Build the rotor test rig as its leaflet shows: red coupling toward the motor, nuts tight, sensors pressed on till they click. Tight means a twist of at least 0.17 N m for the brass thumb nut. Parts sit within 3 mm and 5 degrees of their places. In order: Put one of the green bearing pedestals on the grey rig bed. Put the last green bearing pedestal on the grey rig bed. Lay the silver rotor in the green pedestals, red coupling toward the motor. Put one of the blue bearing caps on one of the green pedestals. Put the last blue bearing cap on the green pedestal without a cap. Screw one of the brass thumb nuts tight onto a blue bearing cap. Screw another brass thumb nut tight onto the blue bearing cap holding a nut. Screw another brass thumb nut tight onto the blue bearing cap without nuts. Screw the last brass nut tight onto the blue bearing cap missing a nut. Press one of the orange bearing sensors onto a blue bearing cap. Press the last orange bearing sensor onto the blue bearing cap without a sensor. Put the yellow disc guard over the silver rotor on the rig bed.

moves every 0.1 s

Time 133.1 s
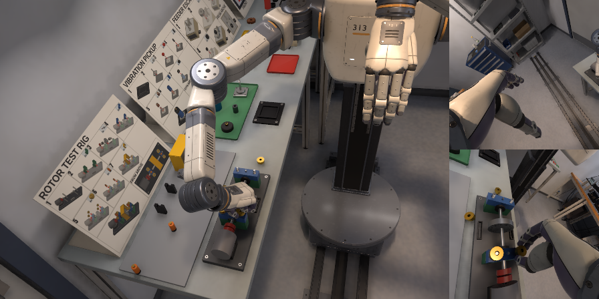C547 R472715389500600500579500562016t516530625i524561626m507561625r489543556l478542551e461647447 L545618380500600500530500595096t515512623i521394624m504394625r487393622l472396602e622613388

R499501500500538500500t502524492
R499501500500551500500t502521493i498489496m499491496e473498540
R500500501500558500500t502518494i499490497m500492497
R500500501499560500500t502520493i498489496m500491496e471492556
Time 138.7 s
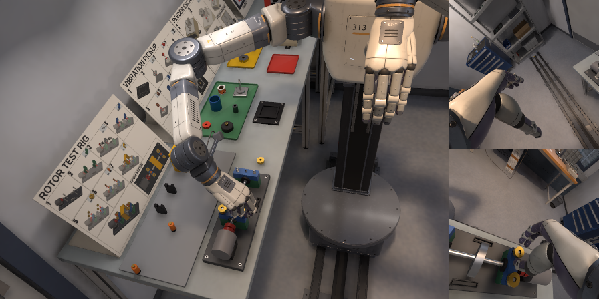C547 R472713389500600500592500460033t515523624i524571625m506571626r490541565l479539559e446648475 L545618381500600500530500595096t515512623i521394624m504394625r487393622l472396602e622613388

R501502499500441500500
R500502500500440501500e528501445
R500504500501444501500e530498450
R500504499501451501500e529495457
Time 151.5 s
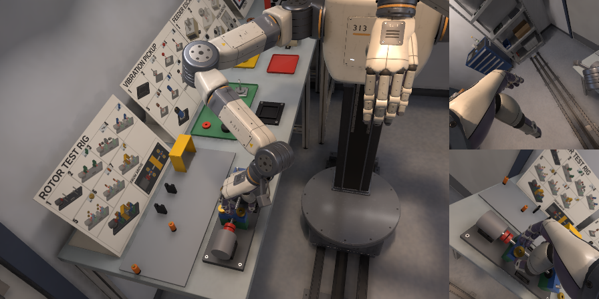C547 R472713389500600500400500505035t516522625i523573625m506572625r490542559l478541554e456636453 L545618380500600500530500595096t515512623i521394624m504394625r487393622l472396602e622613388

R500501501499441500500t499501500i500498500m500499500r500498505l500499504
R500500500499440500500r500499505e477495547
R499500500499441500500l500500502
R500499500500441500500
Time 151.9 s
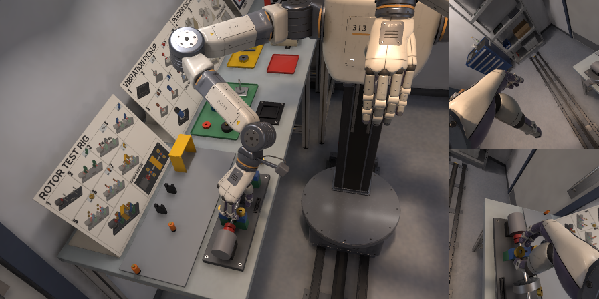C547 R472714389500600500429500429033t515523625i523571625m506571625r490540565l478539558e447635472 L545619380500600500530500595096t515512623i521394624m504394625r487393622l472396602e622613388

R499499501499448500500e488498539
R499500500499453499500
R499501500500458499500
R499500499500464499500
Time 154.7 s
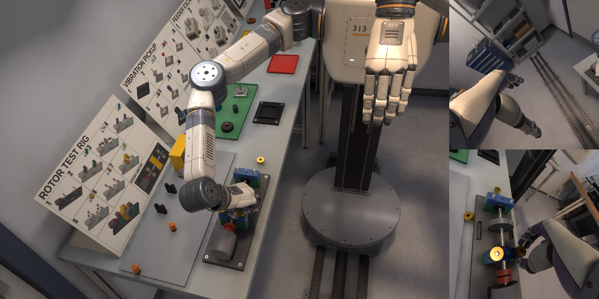C547 R472716389500600500578500563023t514527625i523564625m506566625r490540566l478539559e460650448 L545618380500600500530500595096t515512623i521394624m504394625r487393622l472396602e621614388

R500501501500512500500t501499500i500495500m500496501
R500500500500519500500m500496501
R500500500500528500500i500500499m500495500
R499500500500543500500m500494499e477498535
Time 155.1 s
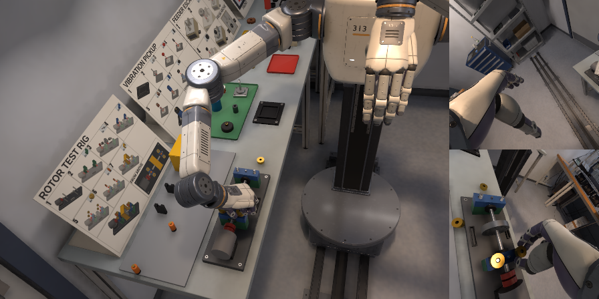C547 R472716389499600500591500541020t515526625i524561626m506561626r490540566l478539559e457651453 L545618381500600500530500595096t515512623i521394624m504394625r487393622l472396602e621614388

R499500500500556499500t500506498i500496499m500497498
R499500500500563499500t501515496i499492498m500495497r500500498l501500499e472494556
R499499501499563499500t502522493i498488497m500491495r500500497l501500497
R500499501499557500500t504523493i498488496m500489495
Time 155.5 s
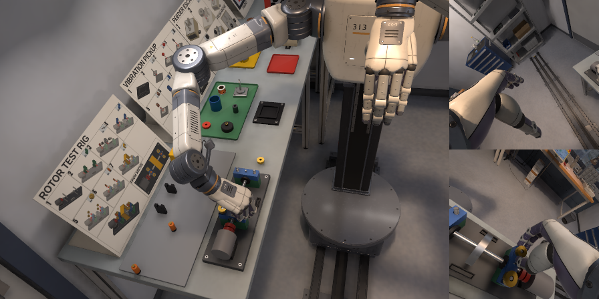C547 R472716389500600501593501463016t514529624i524561625m506560625r490540564l479539558e446648473 L545618380500600500530500595096t515512623i521394624m504394625r487393622l472396602e622613387

R500499501499550500500r500500497l501500497e487486539
R500499501499544500500m499488495r500500497
R500499501499539500500i497488496l500500498e495482518 Le499500501
R501499502499535500500t505522493r500500497l500500498
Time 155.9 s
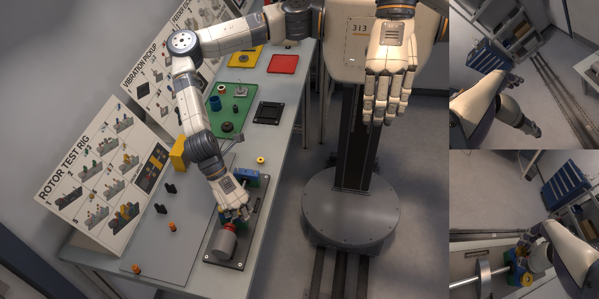C547 R472717389500600500553501415015t513530624i525560625m506559625r490540561l479539555e443643484 L545619380500600500530500595096t515512623i521394624m504394625r487393622l472396602e621614388

R501500502500533500500
R502500501500532500500t505522493m500489495r500501497l500501498e498499505
R502500501500532500500
R502500501500534500500
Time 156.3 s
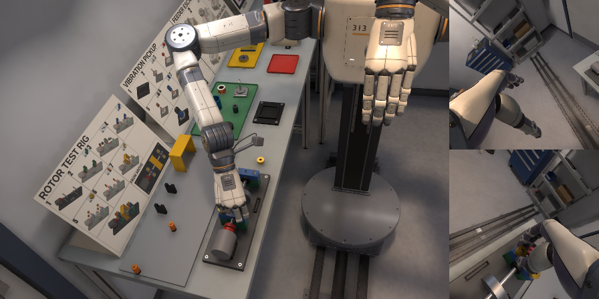C547 R472716389500600500510500401015t513530624i524560626m506560625r491541557l479540552e442641487 L545619380500600500530500595096t515512623i521394624m504394625r487393622l472396602e621613388

R502500501500535500500t506522492i498487495r499501499l500501499
R502500501500539501500
R502500501501547501500
R503500500501555500500t506521493r500502499l500501499e510505462
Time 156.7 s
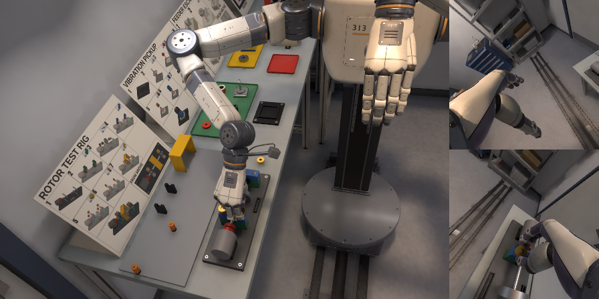C547 R471716389501600500457500410015t514530624i525561626m507560625r490542557l478541551e443644482 L545619380500600500530500595096t515512623i521394624m504394625r487393622l472396602e621613388

R503500500501560500500
R503500499501562501500
R503500499501564501500e525509446
R503500499501564501500
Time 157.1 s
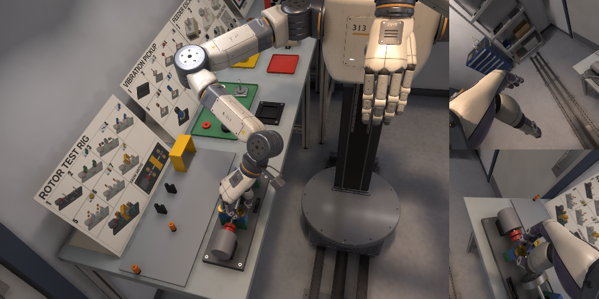C547 R471716389501600499404501473015t515530624i525561625m507560625r490543556l478542550e450647463 L545618381500600500530500595096t515512623i521394624m504394625r487393622l472396602e621613388

R502500499501564501500e529510454
R502500499502562500500e527503461
R502500498501553500500e524490467
R502500498501541500500e519486475
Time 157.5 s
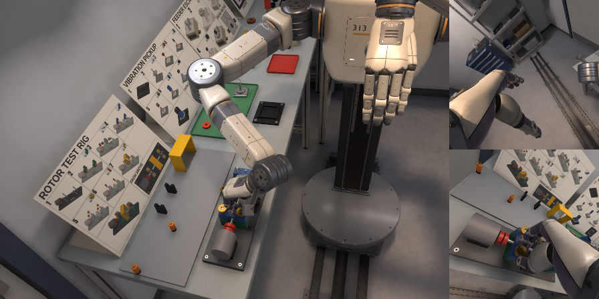C547 R472717390500600499415501553015t515530624i525561625m507559625r490543556l478542550e460648448 L545619381500600500530500595096t515512623i521394624m504394625r487393622l472396602e621614388

R501500498501523500500
R501500498
hold
R501500498500500500500
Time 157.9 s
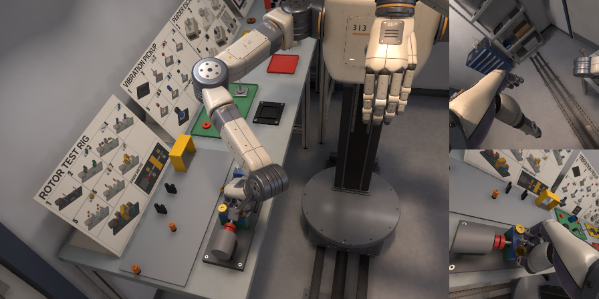C547 R472716390500600500428500569015t515530624i525561625m507559625r490543556l478542550e463646445 L545618381500600500530500595096t515512623i521394624m504394625r487393622l472396602e621614388

Rt506521493i497485495
hold
Rt505519494i497487495m499491496
R500498498500498500500t502509498i498494498m499496498
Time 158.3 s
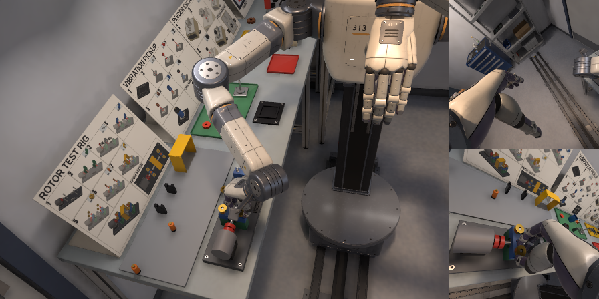C547 R472716390500600500428500569015t516530624i525561626m506559625r490543556l478542550e463646445 L545618381500600500530500595096t515512623i521394624m504394625r487393622l472396602e621614388

R500497498500497500500t499500500i500501500m500501500e501490498
R501495498500489500500t499498500i500502500m501503500e499484500
R501492498500480500500t500496500i500504500m501504500e496483504
R500492499500465500500t500492499i500508499m500510499r500499502l500499501e489485513
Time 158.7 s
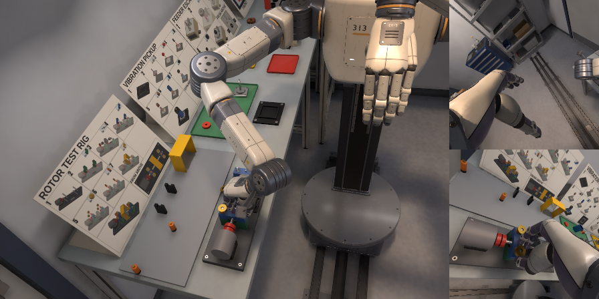C547 R472715389500600500416500554024t516526624i525566626m507564626r490543556l478542550e462641446 L545618380500600500530500595096t515512623i521394624m504394625r487393622l472396602e621613388

R500495500500452500500t500495500i499508499m500510499r500498506l501498505e483483522
R499499501500444501500i499505499r500499504l500498504e478489530
R499499501500441501500i499501500m500501500r500497504l501498506
R500499501500441500500i500499500r500498504
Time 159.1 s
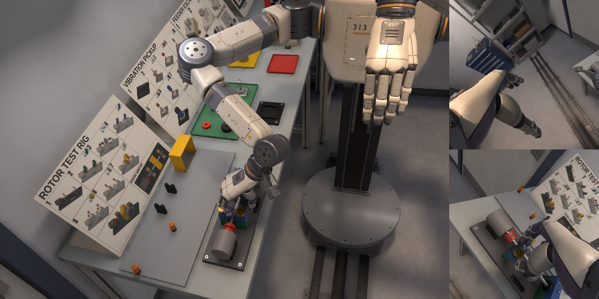C547 R472714389500600500402500480035t515522624i524572625m507572625r490540562l479539557e454636456 L545618380500600500530500595096t515512623i521394624m504394625r487393622l472396602e622613387

R500500501500441500500l501500504
R500500500500441500500l500500502e478496549
R499500500499441500500m500499500r500500502
R499500500499445500500
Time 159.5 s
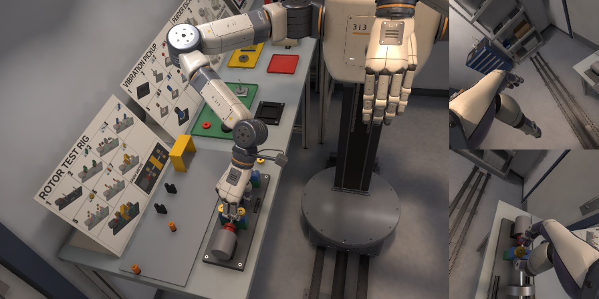C547 R472714389500600501447500415034t515522624i524571625m507571625r490539565l479539559e446635475 L545618380500600500530500595096t515512623i521394624m504394625r487393622l472396602e622613387

R499500501499451500500r500501501e491498533
R499500500500456499500r500501501
R499500499500462499500
R498500499499468499500
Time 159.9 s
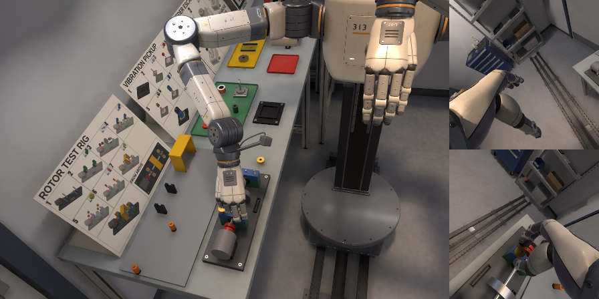C547 R472714390500600501504501400033t515522624i524571625m507570625r490540566l479539559e443634484 L545618381500600500530500595096t515512623i521394624m504394625r487393622l472396602e622613387

R498500499499471499500
R498500499500471500500e499506502
R499500499500470500500e499516500
R499500500500468500500e499525498
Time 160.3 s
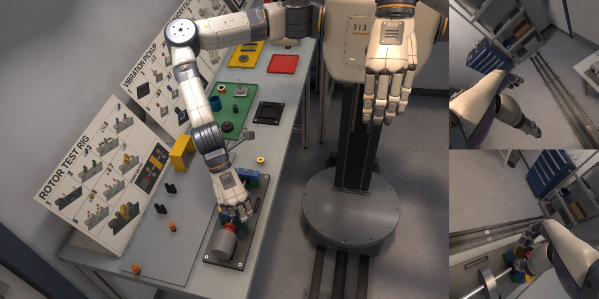C547 R472714389500600501542501409033t515522624i524571625m507570625r490540566l479539559e443636485 L545619381500600500530500595096t515512623i521394624m504394625r487393622l472396602e622613387

R500500500500467500500e500527495 Le499501500
R500500500500463500500e503527489
R500500500500455500500
R500501499500448500500
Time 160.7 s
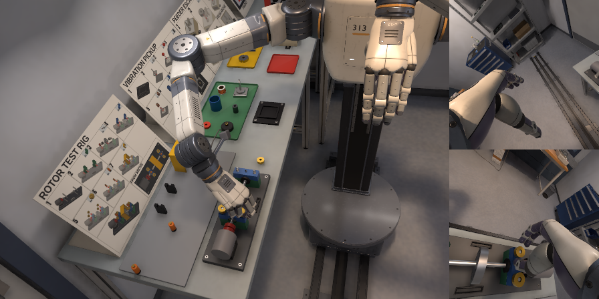C547 R472714390500600500584500446033t515522624i524571625m507570625r490540566l479539559e444646480 L545618381500600500530500595096t515512623i521394624m504394625r487393622l472396602e621614388

R501500499499443500500
R501501499500440500500
R501502499500440500500e528503444
R501503500501442501500
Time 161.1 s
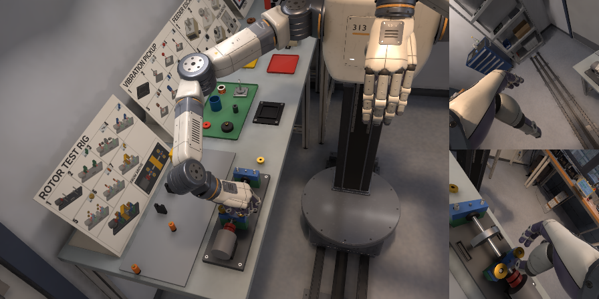C547 R472714389501600499597499523033t515522624i524571625m507570625r490540566l479539559e452651461 L545618380500600500530500595096t515512623i521394624m504394625r487393622l472396602e621614387

R500504500501449501500e529494456
R499505500501460502500
R498502499500478502500
R499501500500491502500
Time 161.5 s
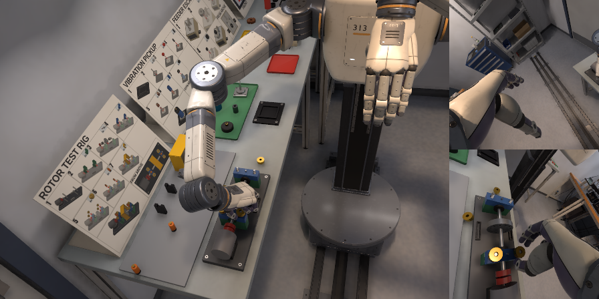C547 R472716389501600500577500564033t515522624i524571625m507570625r490540566l479539559e460650448 L545619380500600500530500595096t515512623i521394624m504394625r487393622l472396602e621614387

hold
hold
R500501500t500502500i500499500m500498500
R500502500500501500500t500505500i500496500m500496500
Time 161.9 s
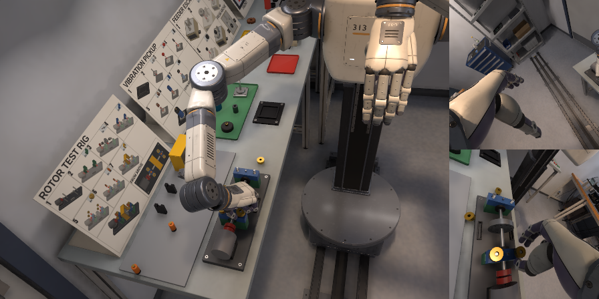C547 R472716389500600500576500565031t515523624i524570625m507569625r490540566l479539559e461649448 L545618381500600500530500595096t515512623i521394624m504394625r487393622l472396602e621614387

R499502500500502500500m500496500
R499502500500504500500t499504500i500496500m500496500
R500501500500507500500t500499500i500496500m500496500
R500501500500512500500i500496500m500496500
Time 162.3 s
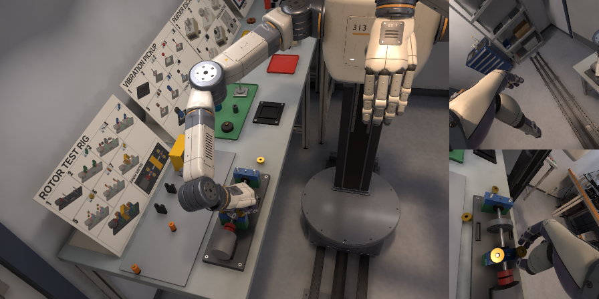C547 R472716389500600500581500559024t515526624i524565625m507564625r490540566l479539559e460650448 L545618380500600500530500595096t515512623i521394624m504394625r487393622l472396602e621614387

R500500500500519500500t500499500i500496500m500496500
R500500500500528500500i500496500m500496500
R500500501500539500500i500496500m500495500e478498533
R499500501500549500500i500496500m499500500
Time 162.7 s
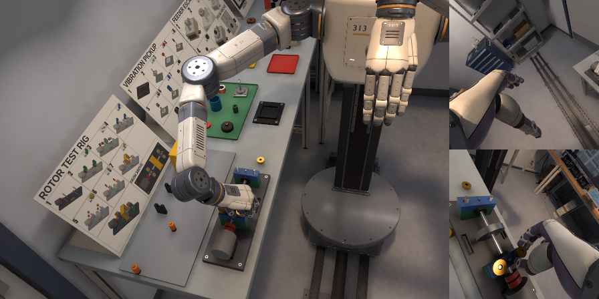C547 R472717389499600500598501519020t515525625i524561625m507561626r490540566l479539559e454650456 L545619380500600500530500595096t515512623i521394624m504394625r487393622l472396602e621614388

R498500500500554499500t500505499i499499500m499498499
R498499500499555499500t501517496i498495498m499493497r500500498l500500499e477493550
R499500500499555500500t504529490i497488495m500487494r500500497l501500497
R500500501499554500500t506534485i497483492m499483491
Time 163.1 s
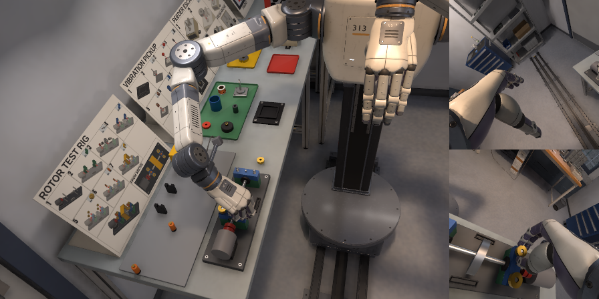C547 R472717389499600501585501447015t513530624i523561625m506560625r490540564l479539557e446648475 L545618380500600500530500595096t515512623i521394624m504394625r487393622l472396602e621614388

R501499501499550499500t506532486i497482492m499483491r500500497l501501497
R501499501499543499500t506533486i497481492m499482491r500500497e493485525
R501499501499536500500t506532486r500500497l500500498
R501499501500530500500r500500497l500500498
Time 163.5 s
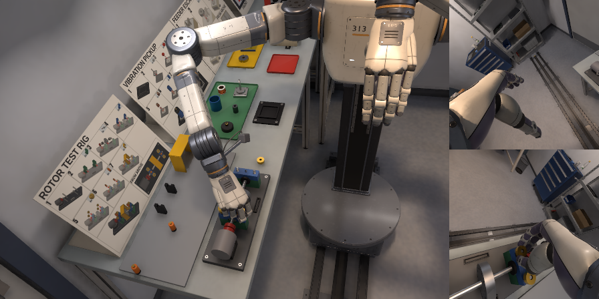C547 R472717389500600500542500409014t513531623i524561625m503558624r490540561l479540555e443643485 L545619380500600500530500595096t515512623i521394624m504394625r487393622l472396602e621614388

R501499501500528500500
R502499501500527500500m502486493r500501497l500501498
R502499501500526500500
R502499501500527500500
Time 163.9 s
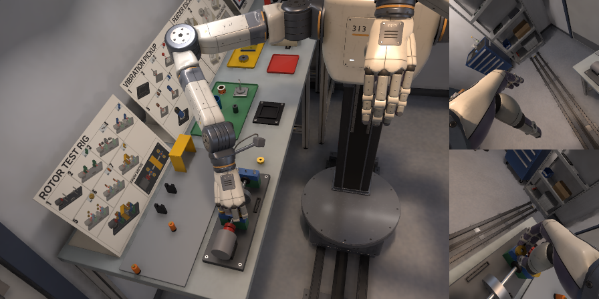C547 R471717389501600500506500400012t512532623i524561625m504557624r490541558l479540552e442641487 L545619380500600500530500595096t515512623i521394624m504394625r487393622l472396602e621614388

R503499501500527500500i496480492r499501499l500501499
R503499500500527501500
R503499500500527501500e503502487
R503499500500527501500r500501499l500501499
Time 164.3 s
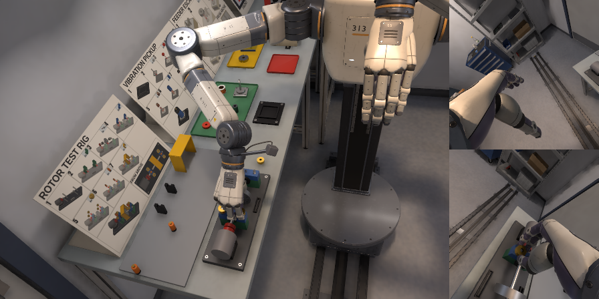C547 R471717389500600500469500405012t512532623i524561625m504557624r490542557l478541552e443643485 L545618381500600500530500595096t515512623i521394624m504394625r487393622l472396602e621614388

R503499500500527500500
R503499500500527500500
R503499499500527500500
R503499499501527500500i496478491e507500476
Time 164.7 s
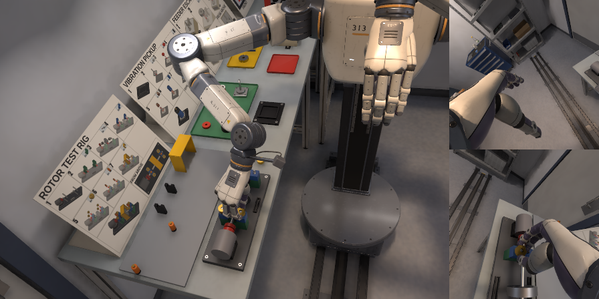C547 R471717390501600499436500423012t512532623i524561625m504557624r490542556l478542551e444644478 L545619381500600500530500595096t515512623i521394624m504394625r487393622l472396602e621614388

R503499499501527500500
R503499499501527501500
R503499499501527501500
R502499499500527500500
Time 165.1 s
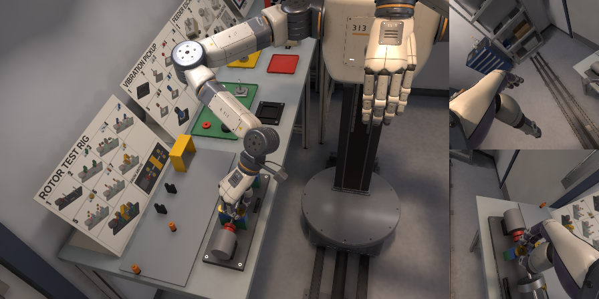C547 R472717390500600500412500452012t511532623i524561625m504557624r490542556l478542551e447645469 L545618380500600500530500595096t515512623i521394624m504394625r487393622l472396602e621614388

R502499499500526500500e512502475
R502499499501527500500
R502499499501527500500t510531487
R502499499501527500500
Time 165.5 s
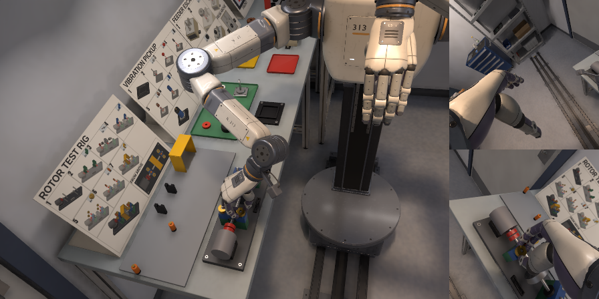C547 R472717390500600499401500486012t510532623i524560625m504557624r490542556l478542551e451647461 L545619380500600500530500595096t515512623i521394624m504394625r487393622l472396602e621614387

R502499499500527500500
R502499499500527500500
R502499499501527500500e513505481
R501499499501527500500t513531487
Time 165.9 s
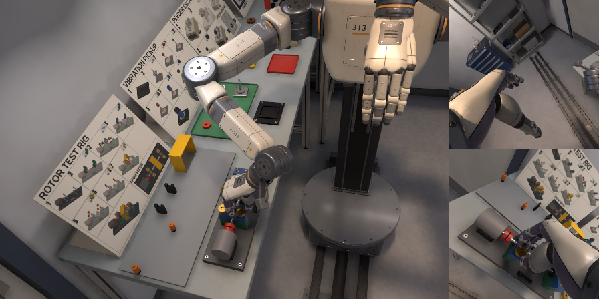C547 R472717389500600500403500523011t507533623i525560625m504558624r490542556l478542551e456649454 L545619381500600500530500595096t515512623i521394624m504394625r487393622l472396602e621614387

R501499499501528500500e512503484
R502499500500527500500t516530486e511497485
R502499500500519500500
Rt518531486i495479490
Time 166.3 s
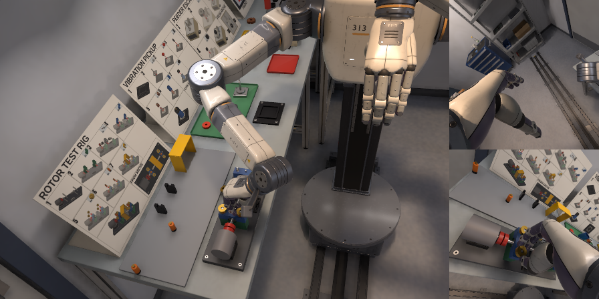C547 R472717389500600499414500551011t506533622i525559625m505558625r490542556l478542551e460649449 L545619380500600500530500595096t515512623i521394624m504394625r487393622l472396602e621614387

R500500500500498500500
Rt519531486i497480491
Rt517531486m501489494
Rt514531486i501478491m501493497
